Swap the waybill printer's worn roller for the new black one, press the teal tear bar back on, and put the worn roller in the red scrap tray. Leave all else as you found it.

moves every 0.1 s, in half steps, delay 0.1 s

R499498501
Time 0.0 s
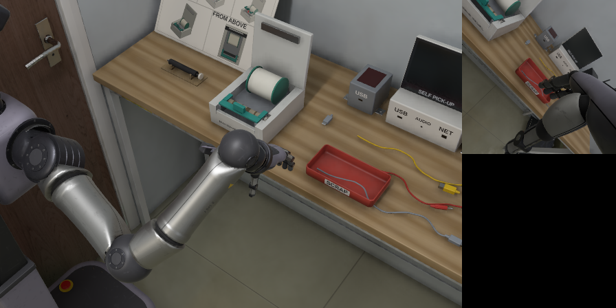C547 R505718441501600500563499577081t513490603i518589604m503589605r489590602e440719395

B502496503
B508485511
B516470521
B522458530
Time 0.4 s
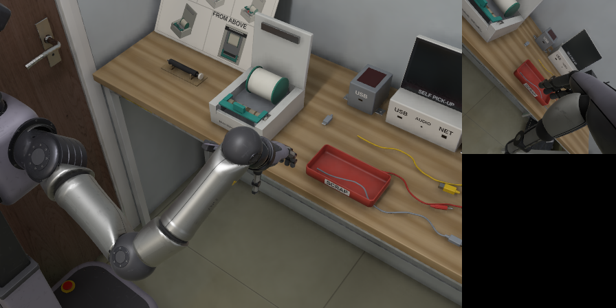C547 R508717443501600501562499579081t513490603i518589604m503589605r489590602e443719395

B526452535
B526452535
B523458531
B517468524
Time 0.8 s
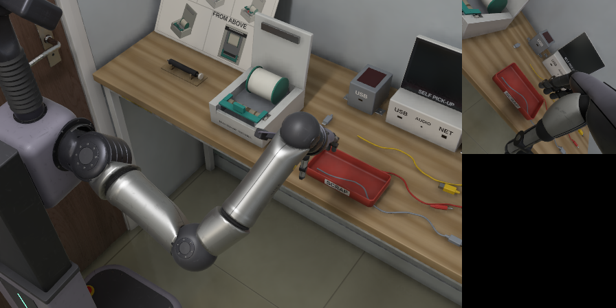C547 R532719454500600501554499584081t513490603i518589604m503589605r489590602e470719400

B510482513
hold
hold
hold
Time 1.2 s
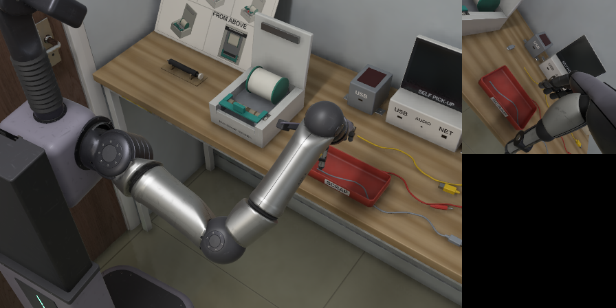C547 R539718460500600500551499586081t513490603i518589604m503589605r489590602e482719403

hold
hold
hold
hold
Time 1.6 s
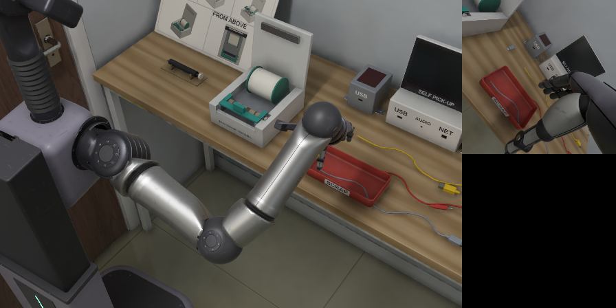C547 R539718459501600501551499586081t513490603i518589604m503589605r489590602e482719403

hold
hold
Ri501500500r500491501
Rm501500500r500464495
Ri502500500m502500500r502446473
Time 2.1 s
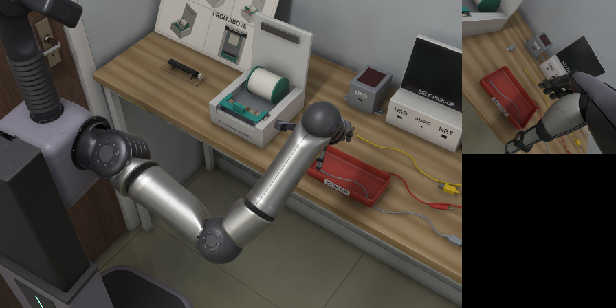C547 R539718459501600501551499586081t513490603i518589604m503589605r489588602e482719403

Rr502456456
Rr502479463
Rr501496480
Rr500498493
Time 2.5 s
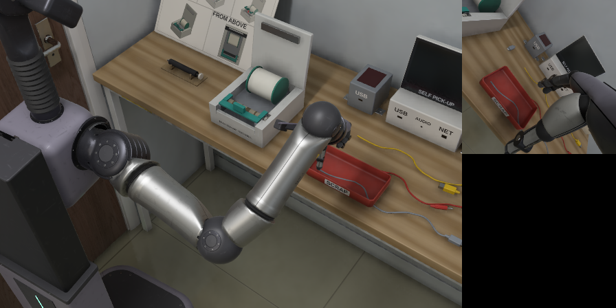C547 R539718459501600501551499586081t513490603i520589604m505589605r491534564e482719403

Rt500501500i500499500m500499500r500500495
R488502517t500509501i500488501m500491500
R471508542t500511501i500485501m500488500
R451514571500502500500t500515501i500487500m500488500
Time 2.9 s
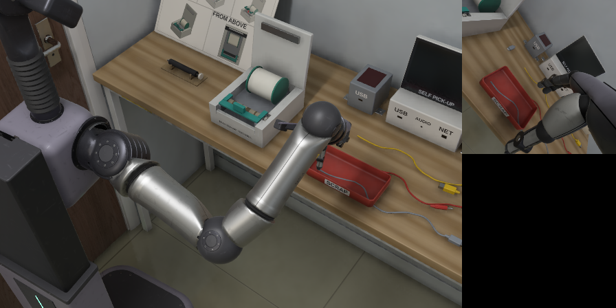C547 R539718460501600501551499586081t513492604i520585605m505587605r491533556e482719403

R433518595500504500500t500513500i500489500m500488500
R423522607500506500500t500512500i500488500m500488500
R419524613500508500500t500512500i500495500m500488500
R419524615500508500500t500505500i500495500m500495500
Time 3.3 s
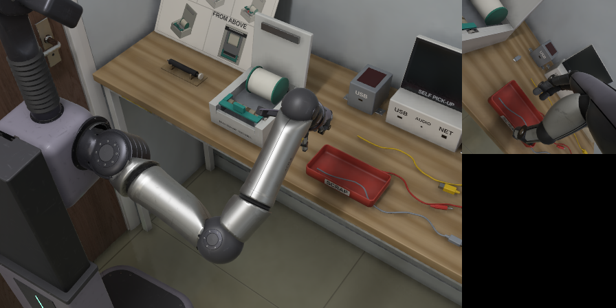C547 R529721474501600500553499585049t513508604i520568605m505571605r491534556e482718404

R420522617501508502500t500504500i500497500m500495500
R419522615501508502500t500499500i500499500m500499500
R420522614503508500500t501512498i500494499m500493498r500500499
R419522613502508499500t500502500i500499500m500498500r501500500
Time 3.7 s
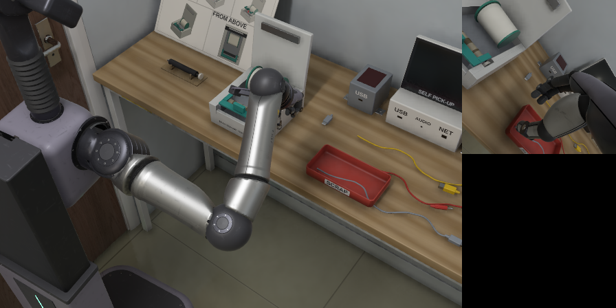C547 R516725494501600500557500582037t513514605i520564605m505564605r491534556e487713409

R419524613500508500500t501511498i500493499m500494499r500500499
R419522613500506500500t499496501i500501501m500502501r500500501
R421522611500506500500i500502500
R430518600
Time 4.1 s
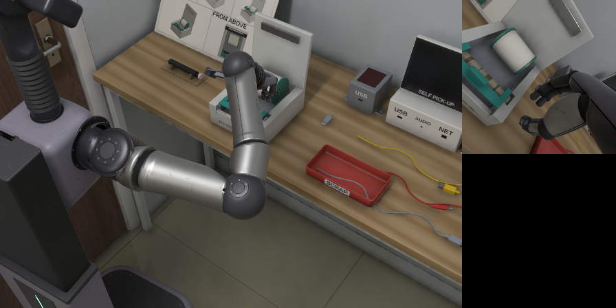C547 R502730513501600500561500579025t513522604i520559605m505559605r492534555e494705421

R442514583503504500500
R461508554
R479504528r500500499
R492500509500500500500
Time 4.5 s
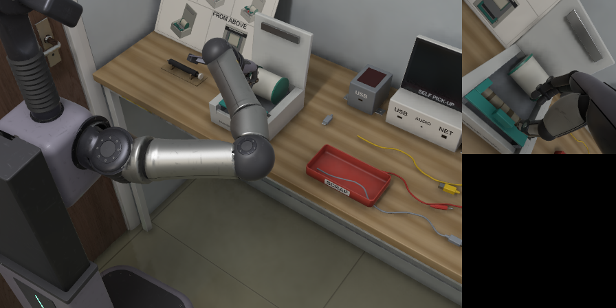C547 R492733529501600500563499578034t512516605i520563605m505562605r492534556e498697437

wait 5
R497498500
hold
hold
R497502500
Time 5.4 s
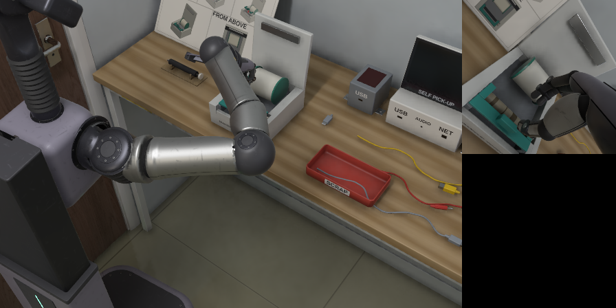C547 R491733530501600500563499578034t512516605i520563605m505562605r492534555e498696438

R494520492
R491542482500498500500
R491558482
R493560488
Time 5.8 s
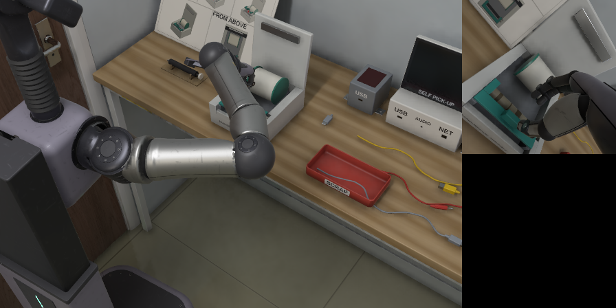C547 R490737528501600500562499578034t512516605i520563605m505562605r492534555e498697437

R495548496
R496536501
R498518501
hold
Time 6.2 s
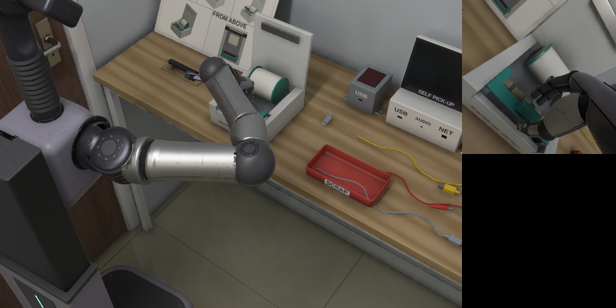C547 R490745527501600500562499578034t512516605i520563605m505562605r492534555e498700435

hold
R498500501
hold
Rt500506500i500497500m500496500
Ri500496500m500495500
Rt500506500i500496500m500495500
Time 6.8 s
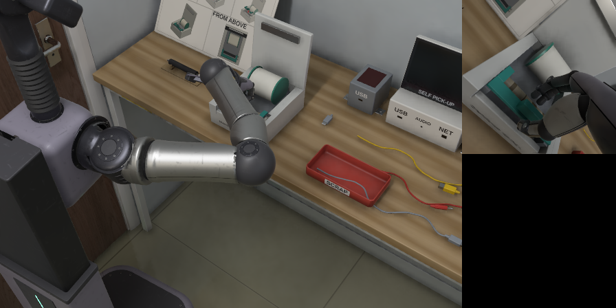C547 R490746527501600500562499578033t512517605i520562605m505562605r492534555e498700435

Rt500506500i500496500m500495500
Rt500505500i500496500m500495500
Rt500505500i500496500m500495500
Rt500506500i500496501m500495500
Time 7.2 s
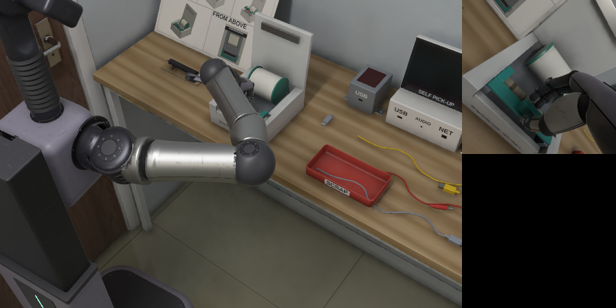C547 R490746527501600500562499578019t513525605i520557605m505555605r492534555e498700435

Rt500506500i500496500m500495500
Rt500506500i500495500m500495500
Rt500500499i500494500m500495500
Ri500495500m500499500
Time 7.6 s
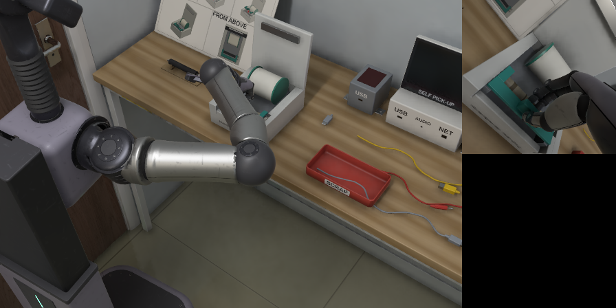C547 R490746527501600500562499578009t513529605i520552605m505550606r492534555e498700435

Ri500494500
R497498500t500502499m500498499
R497492500t501513496i499495498m500493497r500500499
R497486500t502523491i498491495m499489494r500500498
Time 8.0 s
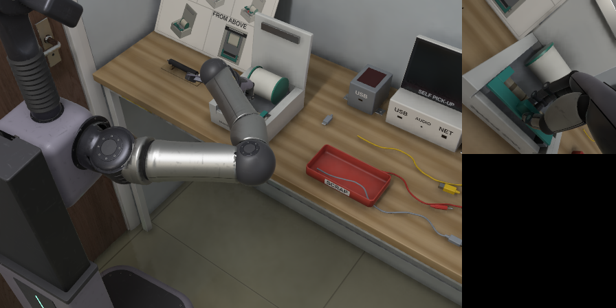C547 R490746527501600500562499578008t513527605i520547606m505549606r492534555e498700435

R497480500t504529487i497486493m499486493r500500497
R498472501
R497468500m499486493r500500498
R498466501r500500498
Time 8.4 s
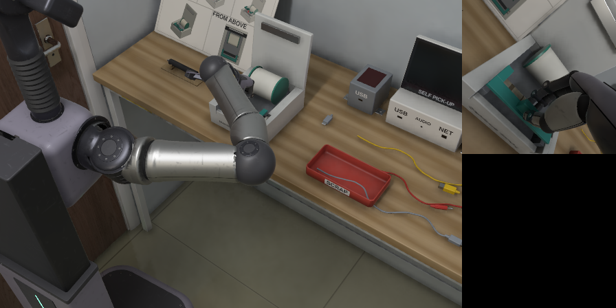C547 R490743527501600500562499578004t513530604i522547605m507548606r492534552e498699435

R498474501r500500498
hold
Rm498486492r500500498
hold
